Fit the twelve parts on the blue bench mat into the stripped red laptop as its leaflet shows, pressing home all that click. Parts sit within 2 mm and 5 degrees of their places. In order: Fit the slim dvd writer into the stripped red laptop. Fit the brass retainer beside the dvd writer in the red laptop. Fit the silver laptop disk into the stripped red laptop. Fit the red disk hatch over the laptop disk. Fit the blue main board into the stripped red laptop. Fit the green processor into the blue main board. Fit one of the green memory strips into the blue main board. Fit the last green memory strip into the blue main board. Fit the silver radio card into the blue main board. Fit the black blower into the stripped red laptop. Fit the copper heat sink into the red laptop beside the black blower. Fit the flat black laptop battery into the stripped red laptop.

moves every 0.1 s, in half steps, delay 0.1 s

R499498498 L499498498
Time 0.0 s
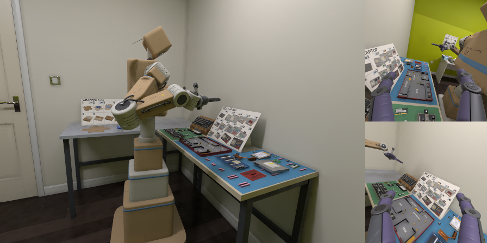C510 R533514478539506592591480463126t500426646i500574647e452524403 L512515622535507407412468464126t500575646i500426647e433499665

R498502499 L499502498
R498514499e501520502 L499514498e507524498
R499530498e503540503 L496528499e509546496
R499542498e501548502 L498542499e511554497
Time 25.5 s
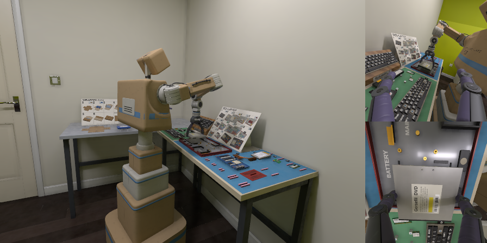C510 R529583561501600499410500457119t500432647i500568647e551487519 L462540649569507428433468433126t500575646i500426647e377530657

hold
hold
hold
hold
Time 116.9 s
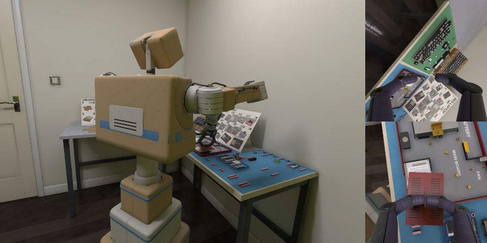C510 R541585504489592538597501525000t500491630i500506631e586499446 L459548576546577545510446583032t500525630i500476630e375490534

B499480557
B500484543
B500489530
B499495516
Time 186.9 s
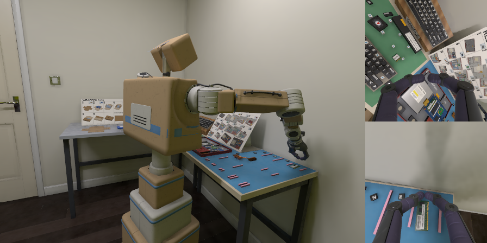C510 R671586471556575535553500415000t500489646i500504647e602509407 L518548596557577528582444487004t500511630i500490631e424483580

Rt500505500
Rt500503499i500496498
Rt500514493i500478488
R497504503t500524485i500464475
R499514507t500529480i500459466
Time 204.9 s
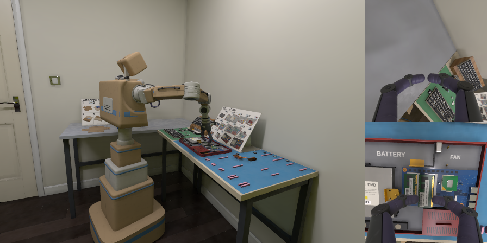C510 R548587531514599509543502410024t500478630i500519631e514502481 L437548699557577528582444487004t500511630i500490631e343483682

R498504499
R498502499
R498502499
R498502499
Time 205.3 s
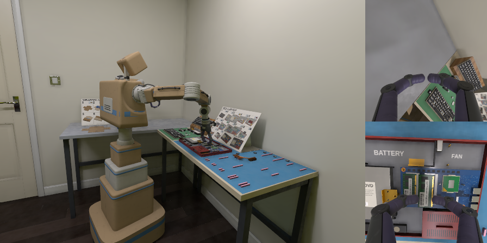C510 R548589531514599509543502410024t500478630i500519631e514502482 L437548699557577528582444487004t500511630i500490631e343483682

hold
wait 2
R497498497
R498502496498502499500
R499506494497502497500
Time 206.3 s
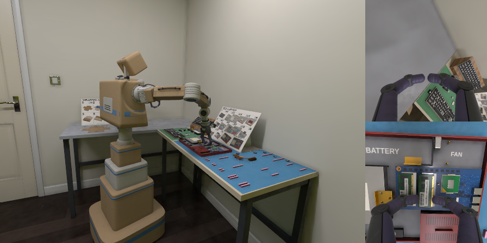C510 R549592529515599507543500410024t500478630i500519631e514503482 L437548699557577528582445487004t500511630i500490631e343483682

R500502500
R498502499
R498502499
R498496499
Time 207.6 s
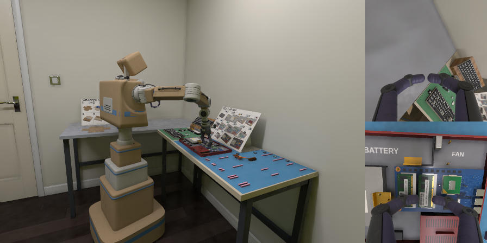C510 R549593530515599507543500410024t500478630i500519631e514504483 L437548699557577528582444487004t500511630i500490631e343483682

Rt500496500i500505500
Rt500498500
Ri500503500
hold
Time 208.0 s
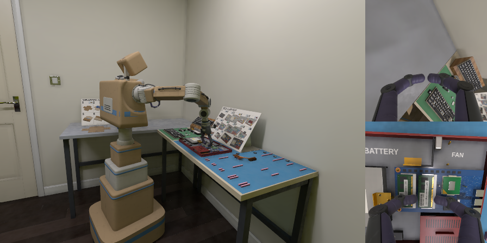C510 R549593530515599507543500410032t500475630i500523631e514504483 L437548699557577528582444487004t500511630i500490631e343483682

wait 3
R496494499
R497488497
R498486499
R498488499
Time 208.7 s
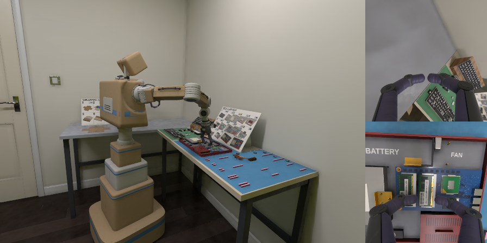C510 R549591530515599507543500410032t500475630i500524631e514503482 L437548699557577528582444487004t500511630i500490631e343483682

hold
hold
R497496500
hold
hold
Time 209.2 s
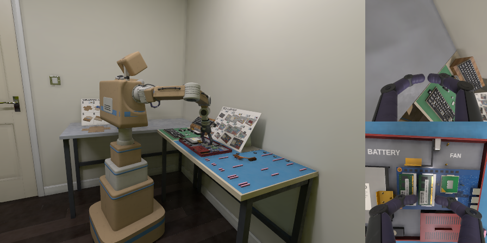C510 R549591530515599507543500410032t500475630i500524631e514503482 L437548699557577528582444487004t500511630i500490631e343483682

hold
R500498500t500506500i500495500
R503496503
R505496504t500505500i500495500
R506498505t500503500i500495500
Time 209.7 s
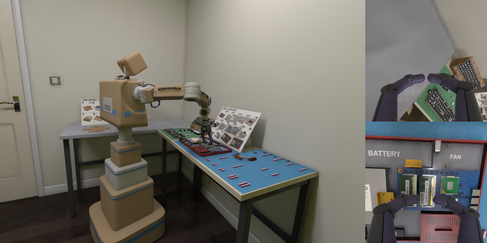C510 R550590530515599507543500410023t500480630i500520631e514503483 L437548699557577528582444487004t500511630i500490631e343483682

R505498507i500495500
R505496507t500502500i500495500
Rt500503500i500495500
R500498500t500504500i500495500
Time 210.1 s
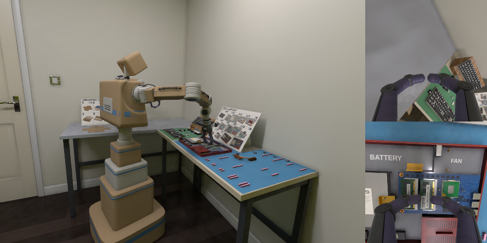C510 R551590532515599507543500410015t500483630i500515631e515503485 L437548699557577528582445487004t500511630i500490631e343483682

R497502497t500504500
R497504497t500504500
R498504499t500500499i500499499
R500502500t500503497i500493496
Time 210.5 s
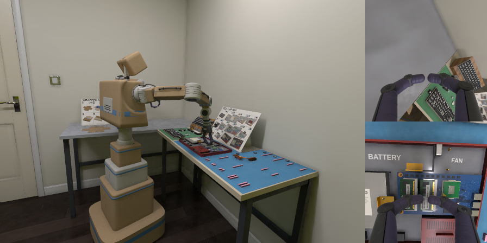C510 R551592531515599507543500410006t500488630i500510631e515503485 L437548698557577528582444487004t500511630i500490631e343483682

R499502502t500499500i500499500
R497502500t500504499i500495498
R498502499t500507497i500491495
Rt500501501i500503502
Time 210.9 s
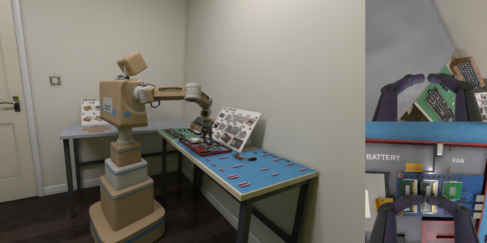C510 R551593532515599507543500410000t500490629i500506629e515503485 L437548699557577528582444487004t500511630i500490631e343483682

Ri500505503
R496498499
hold
Ri500502501
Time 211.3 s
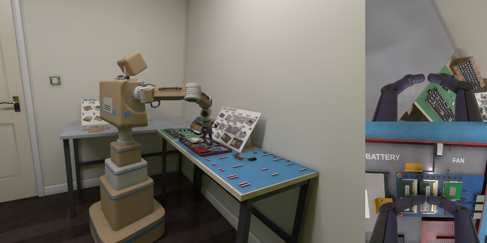C510 R551593532515599507543500410002t500490629i500509630e515503485 L437548699557577528582444487004t500511630i500490631e343483682

R498496499t500491502i500509501
R498486499t500479501i500521500
R497474503t500477501
R491460521500500497500t500489500i500511500
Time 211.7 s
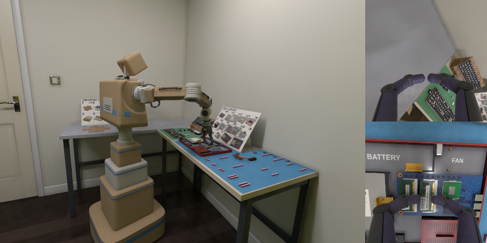C510 R551591532515599507543500410028t500476631i500521631e515503485 L437548699557577528582445487004t500511630i500490631e343483682

R477454543502498491500t500500499i500502500
R461460572507496479500t500504499
R449468593511496471500
R443476603519496464500e512486549
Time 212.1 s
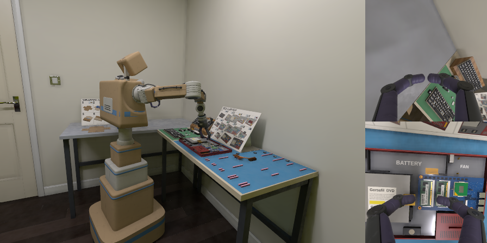C510 R546583544526596511544498410039t500472630i500527631e515500487 L437548698557577528582445487004t500511630i500490631e343483682

R442484605524494465500
R443490603522492479500
R447496604515492497500
R455500605498492522500
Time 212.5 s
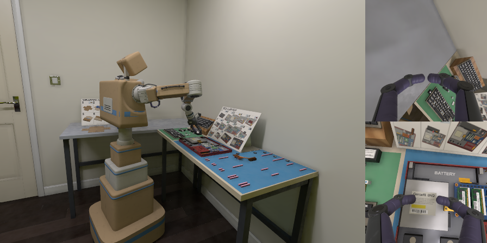C510 R534580567543587526548503412038t500472630i500527631e518498501 L436548699557577528582444487004t500511630i500490631e343483682

R458504608482492540500
R461502597471494544500e476484636
R460498589467496543500e456482651
R460496586472496534500
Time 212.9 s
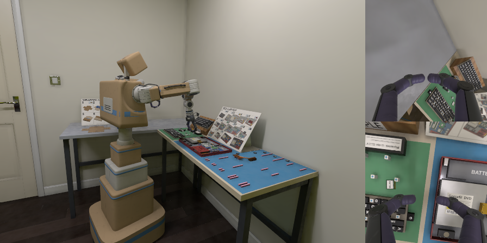C510 R525582589517598513551503414038t500473630i500527631e516496527 L437548699557577528582445487004t500511630i500490631e343483682

R461504587482496522500
R464510582493496512500
R472512565499498504500
R482512544
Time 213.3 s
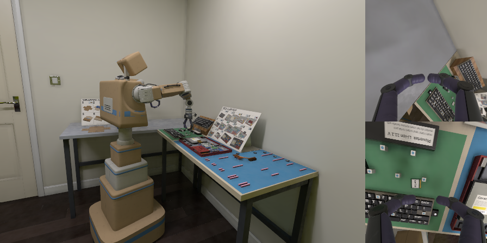C510 R517584607501600501554500416038t500473630i500527631e502498555 L436548699557577528582444487004t500511630i500490631e342483682

R487514525
R494514511
R500512503500500500500
R501512498
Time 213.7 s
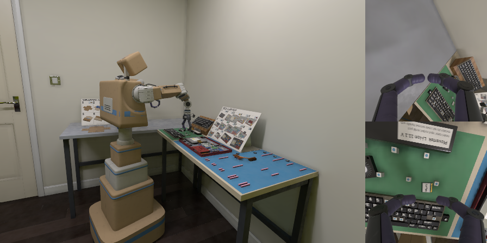C510 R514587613501600501554500416038t500473630i500527631e496502563 L436548699557577528582444487004t500511630i500490631e343483682

R500508497
R499506494
R499506494
R498506496
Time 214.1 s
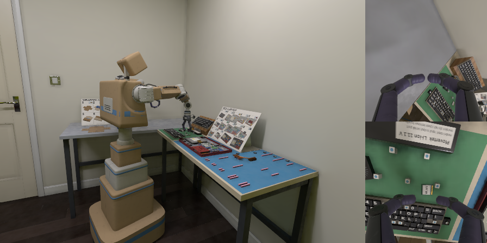C510 R515590613501600501554500416038t500473630i500527631e494504564 L436548699557577528582444487004t500511630i500490631e342483682

R498504496
hold
hold
hold
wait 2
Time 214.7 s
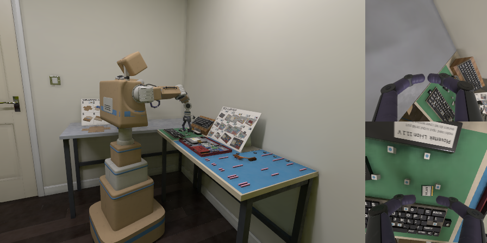C510 R515591614501600501554500416038t500473630i500527631e494505565 L436548699557577528582444487004t500511630i500490631e342483682

hold
R499498492
hold
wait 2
R498504493
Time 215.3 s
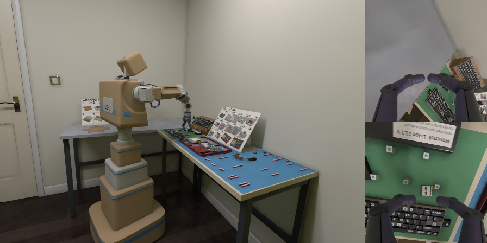C510 R515591613501600501554500416038t500473630i500527631e495504564 L436548699557577528582444487004t500511630i500490631e342483682

R499512492
R500524490
R500530490
R499526492
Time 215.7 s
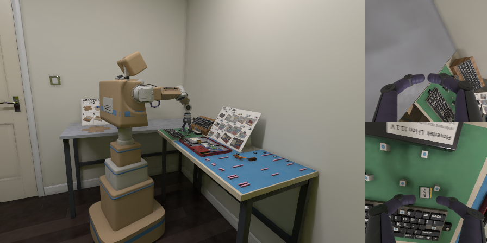C510 R515595612501600501554500416038t500473630i500527631e495506564 L436548699557577528582444487004t500511630i500490631e342483682

R498516496
R497510497
R497506497
hold
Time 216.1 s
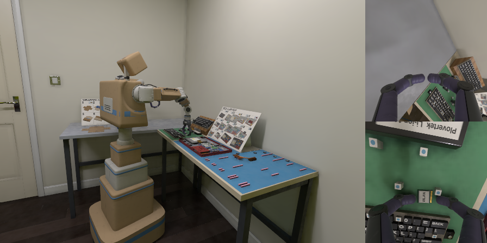C510 R515599612501600501554500416038t500473630i500527630e495509564 L436548699557577528582444487004t500511630i500490631e342483682

hold
Rt500504500i500495500
hold
hold
Rt500503501i500496501
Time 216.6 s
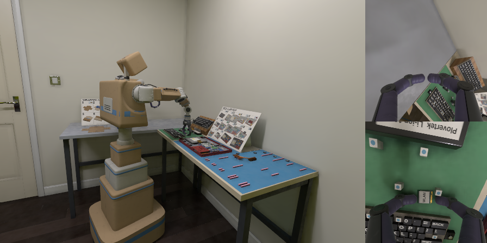C510 R515599612501600501554500416032t500475630i500524630e495510564 L436548699557577528582444487004t500511630i500490631e343483682

R498498493i500496501
hold
Rt500503500
Rt500500499i500498499
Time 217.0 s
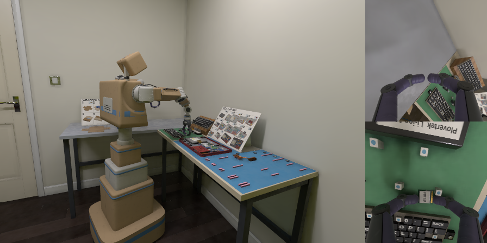C510 R515599612501600501554500416025t500478630i500519631e495510564 L436548699557577528582444487004t500511630i500490631e343483682

Rt500502499i500495498
hold
Rt500503499i500495498
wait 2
R498486496
R498474493
R495458481500496500500
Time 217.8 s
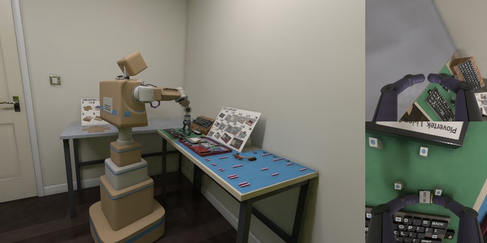C510 R515598612501600501554500416024t500478630i500519630e495509564 L436548699557577528582444487004t500511630i500490631e343483682

R489450460500494500500
R484454425500492500500
R483466395500488500500
R485478386502486501500
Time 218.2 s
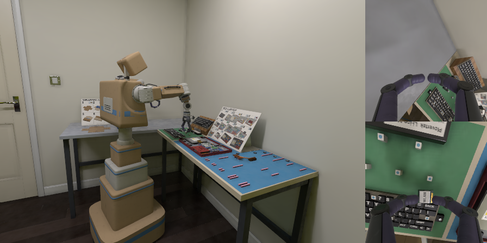C510 R513589604502600501557500418024t500478630i500519630e504500553 L436548699557577528582444487004t500511630i500490631e342483682

R487488393499488502500
R489496410499490502500
R492500431499492502500
R494500454
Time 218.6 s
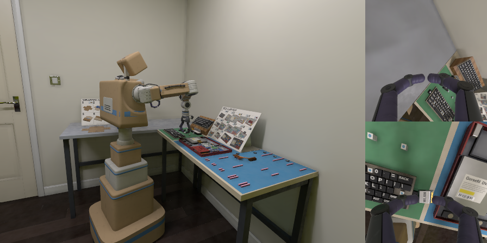C510 R511586583502600503564501424024t500478630i500518630e515497532 L436548699557577528582444487004t500511630i500490631e342483682

R496498471
R497498485
hold
hold
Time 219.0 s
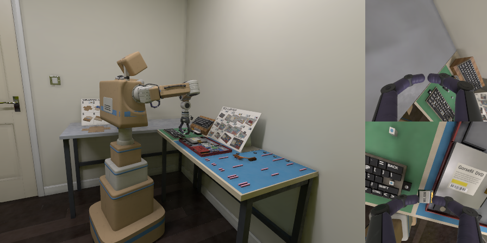C510 R510586576502600502566501425024t500478630i500518630e517497526 L436548699557577528582444487004t500511630i500490631e342483682

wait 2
R498498499
R500498500
R500498500
hold
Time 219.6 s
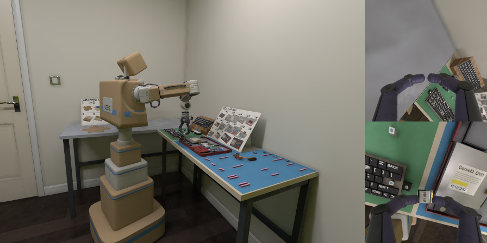C510 R510587576501600502566501425024t500478630i500519630e516497527 L436548699557577528582444487004t500511630i500490631e342483682

R498498499
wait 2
B503493494
B507480483
B511467472
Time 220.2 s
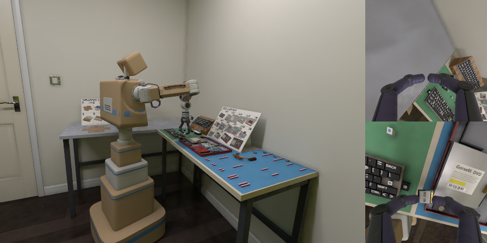C510 R511586574502600502565500424024t500478630i500519630e517497525 L440549698558577527582444486004t500511630i500490631e345483682

B515457463
B518448457
B519445454
B519444453
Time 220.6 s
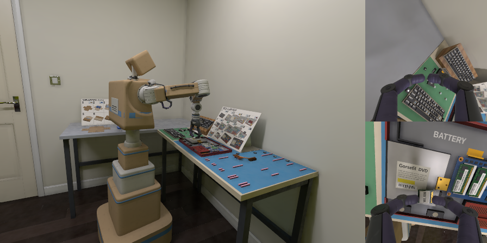C510 R531587549501600502555501417024t500478630i500519630e529497503 L474548680560577521580445476004t500511630i500490631e375483677

B518448455
B515456462
B511468473
B507480484
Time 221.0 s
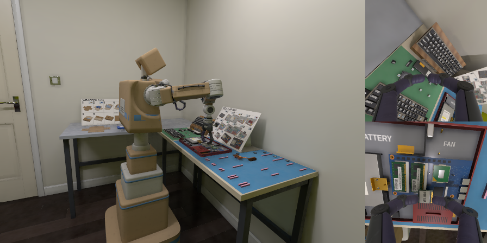C510 R548587521502600502545501411024t500478630i500519630e541497474 L507548658562577513576445467004t500511630i500490631e409483667

hold
hold
hold
hold
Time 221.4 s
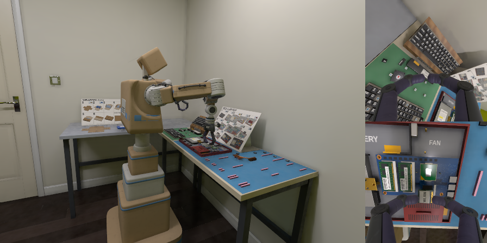C510 R549586517502600501543500410024t500478630i500519630e543497468 L511548655562577512576444466004t500511630i500490631e416483664

hold
hold
hold
R497500501
